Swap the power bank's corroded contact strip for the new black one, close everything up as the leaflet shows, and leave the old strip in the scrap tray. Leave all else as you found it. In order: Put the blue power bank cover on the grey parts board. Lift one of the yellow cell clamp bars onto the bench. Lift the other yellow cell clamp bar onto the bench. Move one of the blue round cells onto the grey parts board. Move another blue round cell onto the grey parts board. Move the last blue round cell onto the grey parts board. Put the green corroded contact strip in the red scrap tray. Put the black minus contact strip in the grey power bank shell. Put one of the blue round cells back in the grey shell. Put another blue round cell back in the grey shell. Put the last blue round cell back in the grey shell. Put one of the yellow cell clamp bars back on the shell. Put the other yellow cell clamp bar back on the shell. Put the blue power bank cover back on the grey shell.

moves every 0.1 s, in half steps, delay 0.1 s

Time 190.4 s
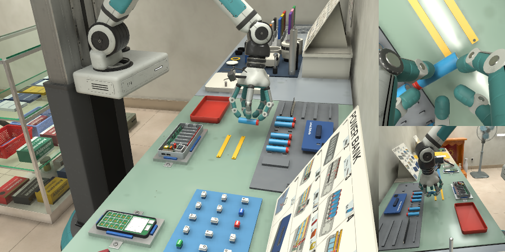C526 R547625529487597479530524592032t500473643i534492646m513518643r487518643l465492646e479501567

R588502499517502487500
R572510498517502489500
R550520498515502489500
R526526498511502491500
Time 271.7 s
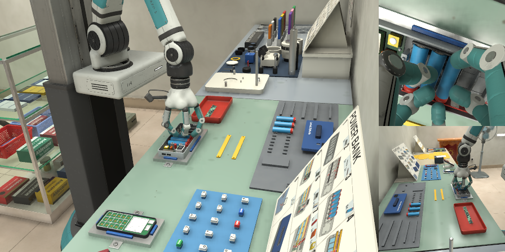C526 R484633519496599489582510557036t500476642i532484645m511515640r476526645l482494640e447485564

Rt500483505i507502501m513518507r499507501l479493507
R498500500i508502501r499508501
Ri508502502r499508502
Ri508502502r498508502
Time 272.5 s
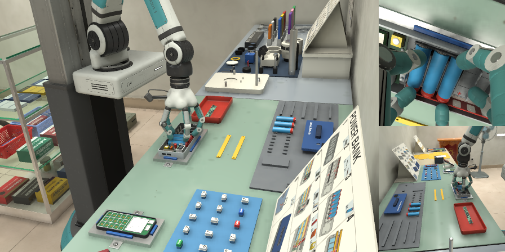C526 R484632519496599489582510557064t500459647i537489646m524533647r478531646l462487647e446485564

hold
Rt500499500i510498502r494510502l498500500
R498498502i511497502r494511502
R498490502r493511502l499500500
R498480502i510496502r494510502
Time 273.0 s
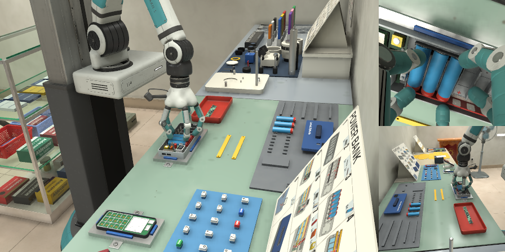C526 R484631519496599489582510557070t500458647i545487648m524533647r474539648l460487647e445484565

R502474502i505497501r495506501
R524474500i495500499r501496499
R552480498i493501499r503493499
R574490500502500500500i493501499r504493499
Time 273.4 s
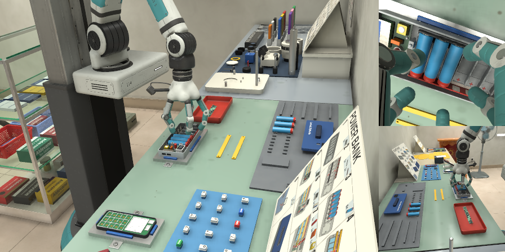C526 R490626519496599489582510557071t500458647i544486648m524533647r473539648l460487647e445484567

R591498502i496501499
R597500506502500498500r501498499
R597500506
R597500504504502498500
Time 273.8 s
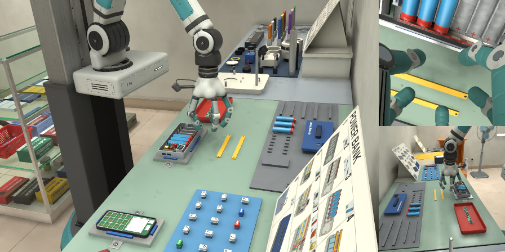C526 R511626520496599490582509557067t500458647i540487647m524533647r475535647l460487647e456488564

R597500502
R599500504502500498500
R599500506502500498500
R595500504504500498500
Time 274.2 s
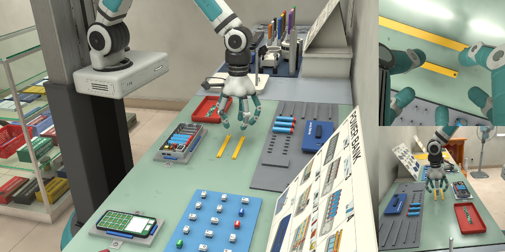C526 R534626522496600492582508556067t500458647i540487647m524533647r475534647l460487647e469496562

R593498504
R591496502502500496500
R587494503
R574500502502500498500
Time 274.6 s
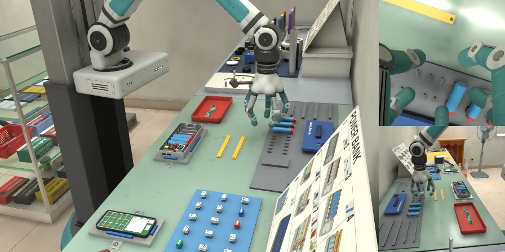C526 R555626523497600494582506556067t500458647i540487647m524533647r475534647l460487647e480504560

R558510501
R534520499502500498500
R514522501
R502514500
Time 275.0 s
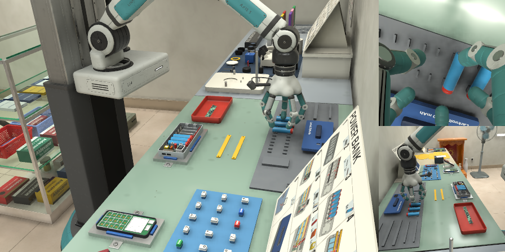C526 R564630523498600495582505556067t500458647i540487647m524533647r475534647l460487647e486511559

hold
hold
hold
R498510500
R498520500
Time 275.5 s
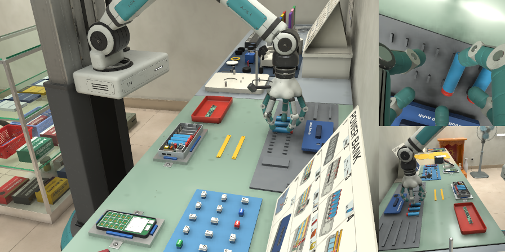C526 R564631523498600495582504556067t500458647i540487647m524533647r475534647l460487647e487512559

R500518500
R500510500t500502500i498500500m499498500r501499500l502500500
R498506502t500506500i495501500m497495500r503496500l505501500
R498502502t500509500i492502500m495493500r505493500l509503500
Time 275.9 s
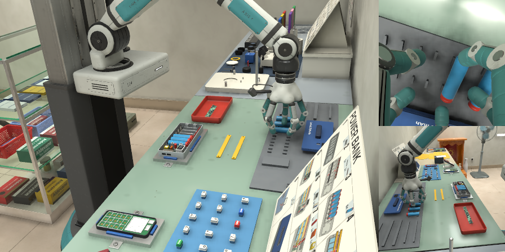C526 R564635523498600495582504556064t500460647i539487647m523532647r476534647l462487647e488514559

R498500502t500510500i490503500m493491500r506491500l511504500
R498498502t500505500i501500500m496496500r501499500l505502500
R498500502t500505500m496496500r500501500l505502500
R498500502t500502499i495503498m498498499r504496498l503501499
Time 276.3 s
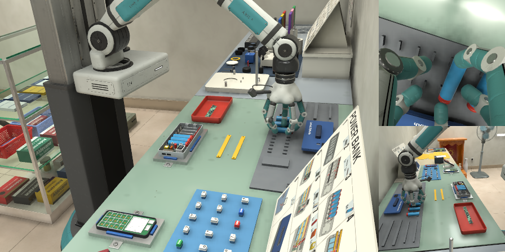C526 R564635524498600495582504556051t500469647i536487647m518525647r477530647l470490647e488514559

R500500502t500505498i489505497m496494497r508491497l508502497
R500500504i489505497
R498498502
R498496502r507494497l502501499
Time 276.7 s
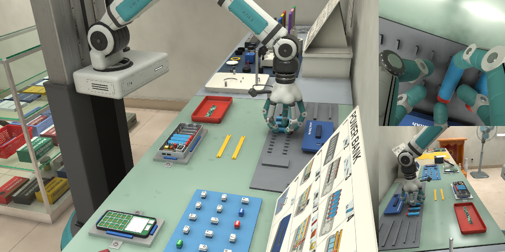C526 R565635525498600495582504556041t500474645i534486647m514520644r477528647l477492644e488514559

R498492500
R498488500i491506497m499499499r508494497
R498482498t500501499i490506496m499498499r508492496l502501499
R498478498t500502499i488506496m498497499r509491496l503501499
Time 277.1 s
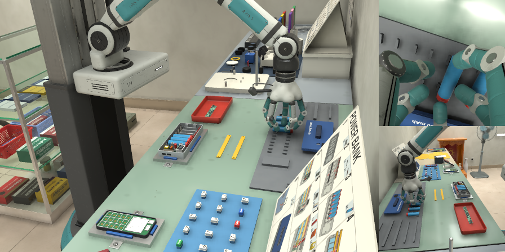C526 R565633525498600495582504557040t500474645i534487647m513519643r477528647l478493644e488513560

R498484498t500503498i487507495m498497498r510490495l504501498
Rt500503499i486507495m497496498r511489495l504501498
R498498500t500503499i485508494r512488494l504501498
Ri484508493m498497498l503501498
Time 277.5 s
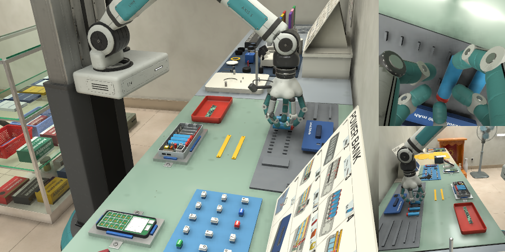C526 R565631525498600495582504556036t500477643i533486647m511515642r477527647l482494642e487512560

R496494500i484508494
R484474499m499499499
R466458501500500502500
R440468501500500504500
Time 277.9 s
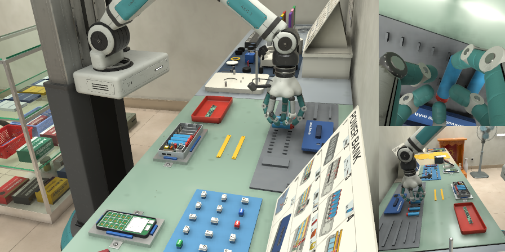C526 R563628525498600495582505557033t500478643i532485647m510513640r476527647l484495640e484508561

R416486501501500506500
R402496498499498506500
R397498497499498506500
R399498496501500506500
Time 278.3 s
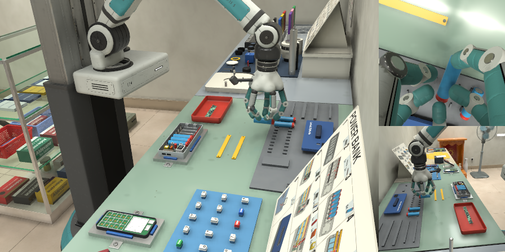C526 R541625525494600494582508557033t500478643i532485647m509513640r476527647l484495640e473498562

R401496494501500506500
R401496496499500506500
R401498496499500506500
R401496496501500506500
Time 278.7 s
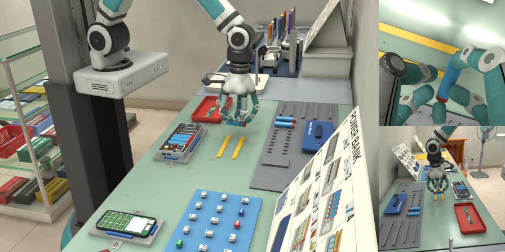C526 R519625524490599494581512557033t500478643i532485647m509513640r476527647l484495640e462491563

R402494498501500506500
R404494500499500506500
R410496502499500506500
R422502503501500506500
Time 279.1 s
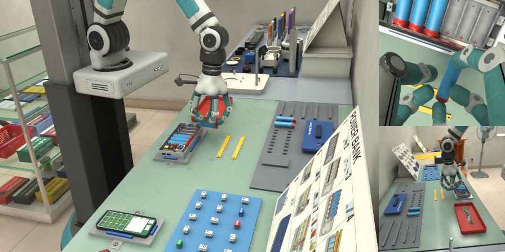C526 R500624523487599493581515557033t500478643i532485647m509513640r476527647l484495640e451486566

R434506502501500506500
R448508502
R462508503498500502500
R480504502
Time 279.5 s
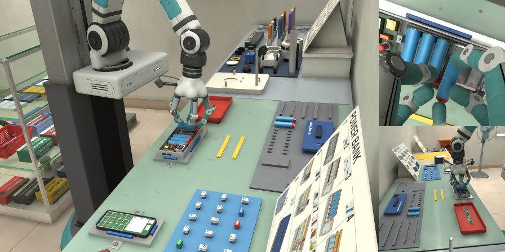C526 R487626524484598493580517557033t500478643i532485647m509513640r476527647l484495640e447484567

R494500501500500502500
hold
hold
hold
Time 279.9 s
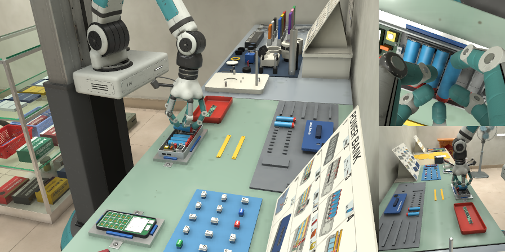C526 R486626524483598493580518557033t500478643i532485647m509513640r476527647l484495640e447484567

R498508500
R498514500
R502512500
R506506498500500498500
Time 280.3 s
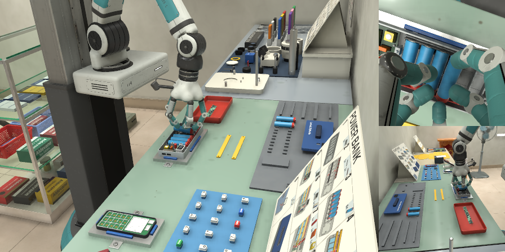C526 R486628524483598493580518557033t500478643i532485647m509513640r476527647l484495640e449485565

R502506498497500492500
R496510500495500486500
R492510505494500482500
R492508505494500482500
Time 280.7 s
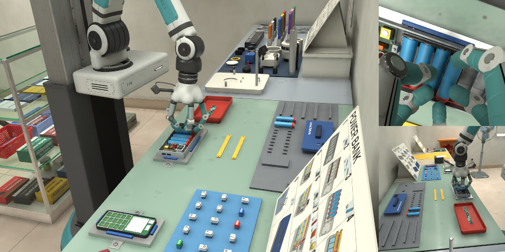C526 R486631524492599490581512557032t500478643i532485647m509513640r477526647l484495640e447484566

R496508502
R498510502
R498512502
R498512500
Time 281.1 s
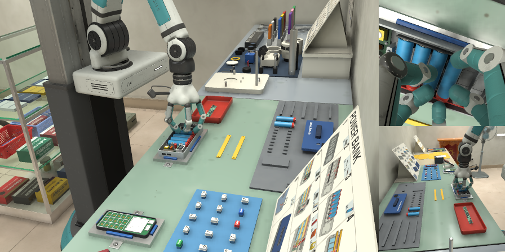C526 R486632524496599489582510556032t500478643i532485647m509513640r476526647l484495640e447484566

R498510500r513489494
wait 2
R498504500t500502499i483511492m499498499r515487492l503501499
R498500500t500505497i479511490m497495497r516484490l506502497
Rt500499499i485508493m501501500r512489493l499500500
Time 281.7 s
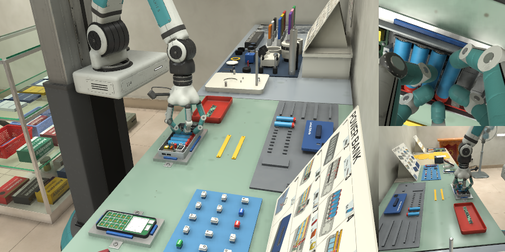C526 R486633525496599489582510557030t500480642i532484647m509512640r476525646l486495640e447484566

Rt500487503i497504498m509513505r505499498l485495505
Rt500479506i506502500m516522508r500506500l475492508
Rt500482504i507501500r499508500l477493506
Rt500489502i508502500m509512503r499509501
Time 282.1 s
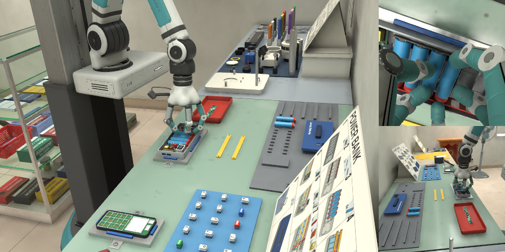C526 R486633524496599489582510557055t500463646i533485646m520528646r476527646l467489646e447484566

Ri509502501r499509501
Ri509503501r499509501
Rr499509501
Ri507501501r498508502
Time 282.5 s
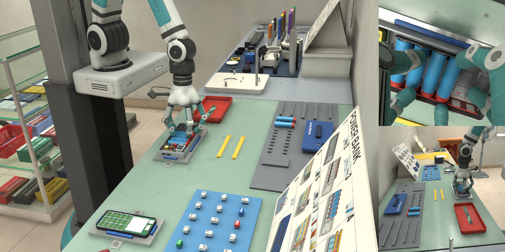C526 R486632524496599489582510557064t500459646i538488646m524533647r477532645l461488646e447484566

hold
Ri506500502r497507502
Ri506499502
Rt500499500i507498502m501501500r495508502l499499500
R498498500r495508503
R498490502i508498502r494508503
R498482500i507497502
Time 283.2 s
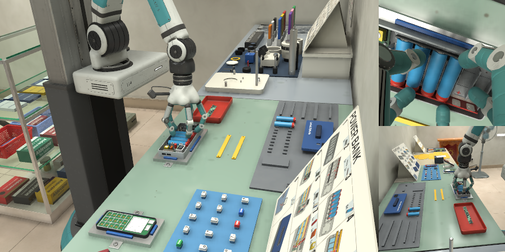C526 R486631525496599489582510557069t500458646i543488647m525534647r476537647l460487646e446484567

R504474500i502498500r496504501
R526474500500500498500i496500499r501497499
R550480502i494501499r503494498
R573490508502500500500
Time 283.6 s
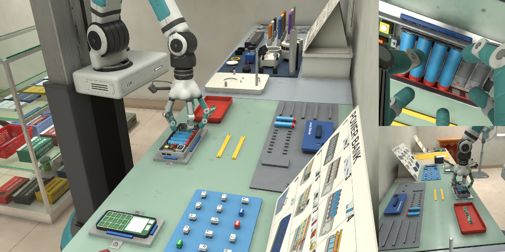C526 R490627525496599489582509557072t500458646i544487647m525534647r473539648l460487646e445483569

R587498513
R596500514502500498500
R598498514504500498500
R599496512
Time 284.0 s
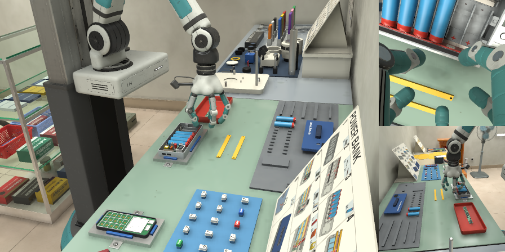C526 R510626528496599490582509557068t500458646i540487647m525534647r475535647l460487646e456487567

R599496510502500498500
R597496510502500498500
R597498512504500498500
R599500510
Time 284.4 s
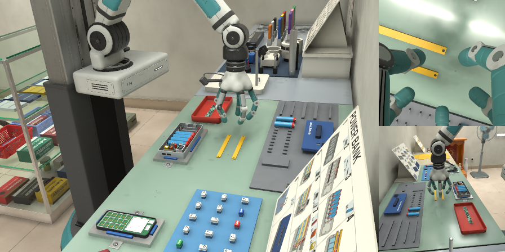C526 R533626530496600492582508557068t500458646i540487647m525534647r475535647l460487646e469494566

R601502508502500498500
R597500510502500496500
R589500511504500496500
R575504506
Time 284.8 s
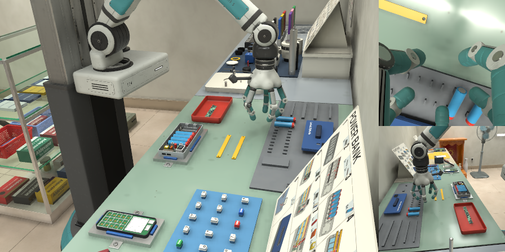C526 R558626533498600494582505557068t500458646i540487647m525534647r475535647l460487646e481504565

R558512501
R536520499
R518526500
R506518501502500498500
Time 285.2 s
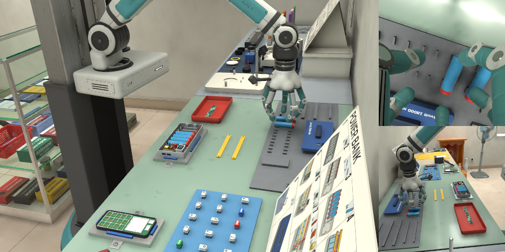C526 R567631534498600495582505557068t500458646i540487647m525534647r475535647l460487646e488511564

hold
hold
hold
R498508498
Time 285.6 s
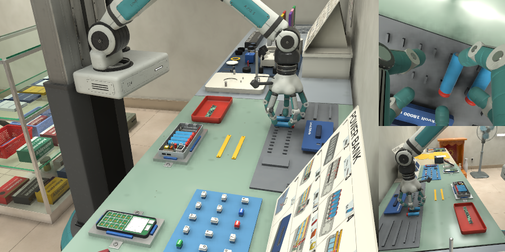C526 R568632534498600495582504557068t500458646i540487647m525534647r475535647l460487646e488512564

R498518496
R498518498
R498510498t500501500i497500500m499499500r501498500l501501500
R498502500t500505500i494501500m497496500r503496500l505502500
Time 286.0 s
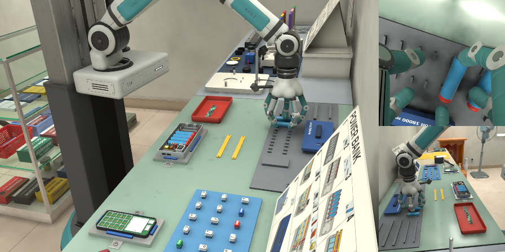C526 R568635534498600495582504557068t500458646i540487647m525534647r475534647l460487646e490513563

R498498502t500508500i491503500m495493500r505493500l508503500
R500498502t500510500m493491500r506491500l510503500
R500498502t500505500i497501499m497496500r501499499l505501500
Rt500500499i493503497m498498498r504496497l502501498
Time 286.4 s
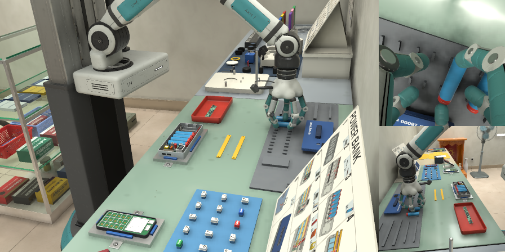C526 R568635534498600495582504557054t500467646i536487648m520527647r477531648l468490647e490513563

R498500502t500500499i491505496m498498498r505494497l503501498
R498500504t500500499
R498500504
Ri494504498m500499499
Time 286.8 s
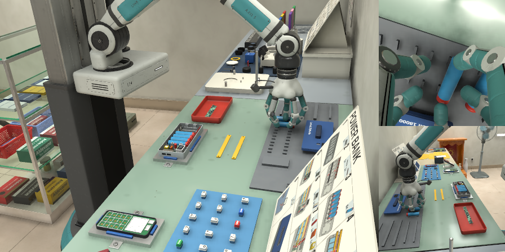C526 R568635535498600495582504557051t500467645i533487646m518525645r477529646l471491645e490513564

R498498500
R498494500
R498488500
R498482500i493504498r506496498
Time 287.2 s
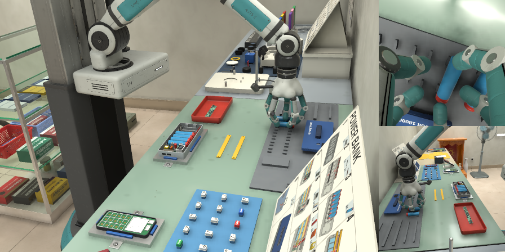C526 R568634535498600495582504557050t500467645i533488646m518524644r477529646l471491645e490513564

R498478500t500502499i492504497m499499500r507494497l502501499
R498484498i491505497m498498499r508493497l503501499
Rt500503499i490505496m497497499r508492496l504501498
Rt500503499i488506495m497496498r509491495l504501498
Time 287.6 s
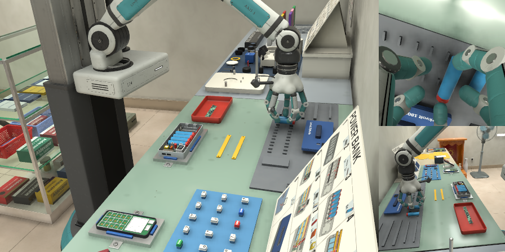C526 R568632535498600495582504557047t500469644i533487646m516522643r477529646l474492643e489512564

Rt500503499i487506495m497496498r510490495l504501498
Rt500503499r510489495l504501499
Ri487507494l502501499
R496496500
